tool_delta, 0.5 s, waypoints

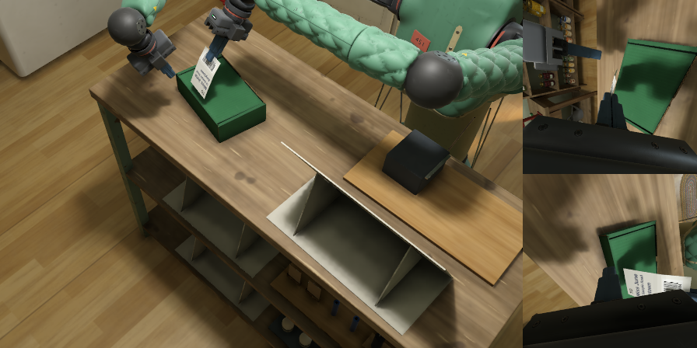R -236 1077 1099, 34 91 22, 77 -40 49, 0. L -121 1023 1102, -48 82 -31, 69 57 44, 0. Camera 1218, 0 81 58, 100 -1 0

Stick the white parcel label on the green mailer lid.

R500499500500500500500 L495525524500501499500
